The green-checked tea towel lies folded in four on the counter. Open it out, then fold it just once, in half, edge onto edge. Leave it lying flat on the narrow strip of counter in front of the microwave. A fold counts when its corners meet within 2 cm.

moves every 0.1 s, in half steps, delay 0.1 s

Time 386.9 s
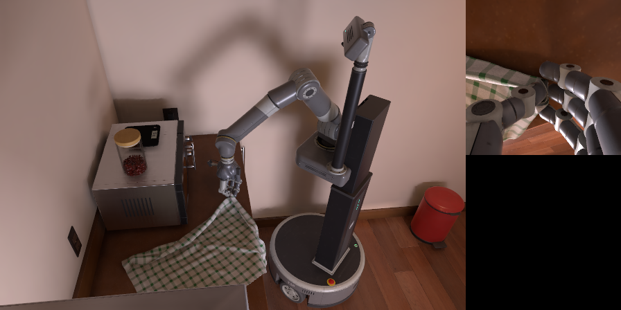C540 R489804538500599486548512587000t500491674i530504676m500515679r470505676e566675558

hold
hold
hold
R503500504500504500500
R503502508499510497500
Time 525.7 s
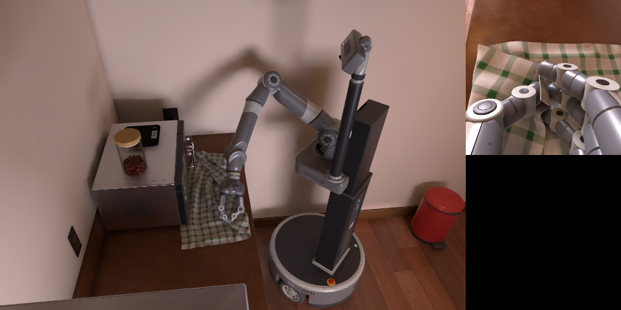C540 R488808500489570430402481496000t500492675i530502677m500513680r470500677e539708623

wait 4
Rm500490497
R502502501
R502504501i500499499m500490496r500499499
Rt500506497m500489496r500498499
Rt500507497
R506504501t500508497i500499500m500488496r500497499
R510506503t500509496m500488495
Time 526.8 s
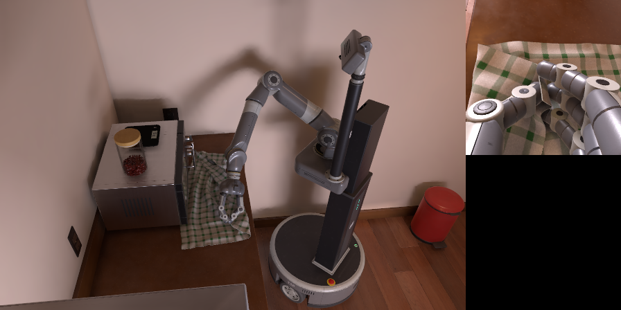C540 R488808500489570429402480496000t500492675i530501676m500513680r470501677e539708623

R519506503
R527506505
R531506505
R533504506
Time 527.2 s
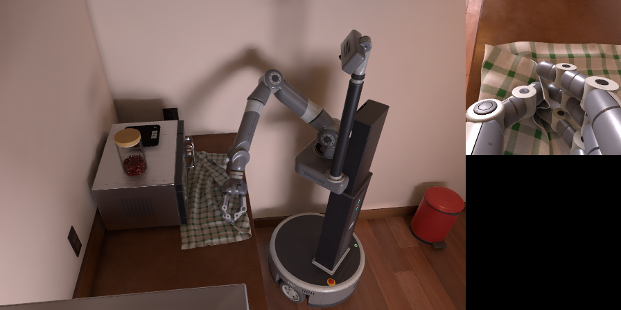C540 R492808501488570430402480496000t500492675i530500676m500513680r470503678e541707623

R535504507
R537506506
R536504505
R533504506
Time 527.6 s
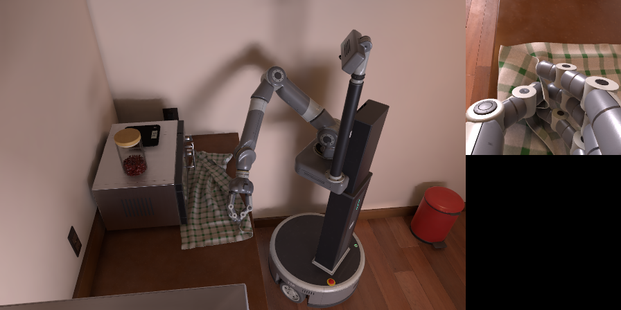C540 R499808502488570430402480497000t500492675i530500676m500513680r470502678e544704624

R529504504
R527504505
R519504503
R512504502
